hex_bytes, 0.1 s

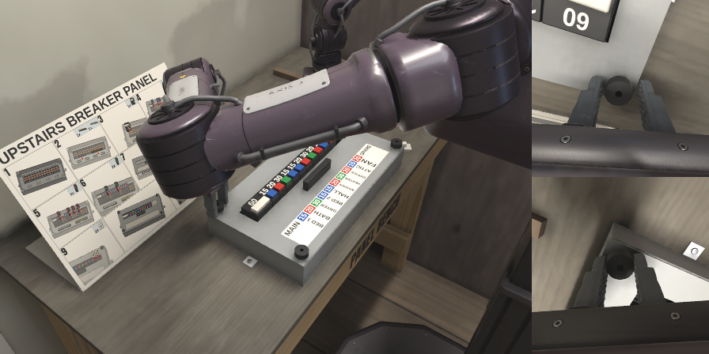R 140 667 1027, 0 100 0, 99 0 -11, 26. L -106 668 692, 0 100 -1, -40 -1 -92, 36. Base. Camera 1572, -1 65 76, 100 1 0

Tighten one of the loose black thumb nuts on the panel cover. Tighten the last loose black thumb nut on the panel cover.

800800800800800800FFF800800800800800800FFF800800800
